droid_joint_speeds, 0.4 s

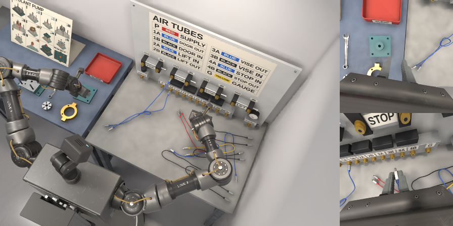R joints 107 52 -108 101 -54 -18 -47, 663 -363 137, 64 5 -77, 4 -100 -3, 12. L joints 127 40 -110 127 -71 6 -15, 495 239 201, 34 -7 -94, -20 -98 0, 28. Torso joints 656. Base. Camera -132 -440 1692, 42 14 -90, 40 -92 5

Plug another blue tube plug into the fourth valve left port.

[-0.22, -0.20, -0.11, -0.44, 0.21, -0.05, -0.06, 1.00, 0.01, 0.00, 0.01, 0.00, -0.01, 0.02, 0.00, 0.75, -0.006, 0.000, 0.000, 0.000]
